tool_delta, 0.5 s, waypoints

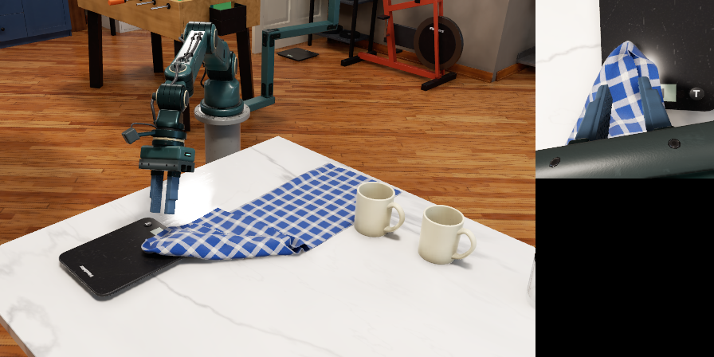R -194 608 990, -6 86 -51, -80 26 54, 30. Camera 1613, 1 48 88, 100 -2 0

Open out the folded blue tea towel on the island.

R412496478475460477500
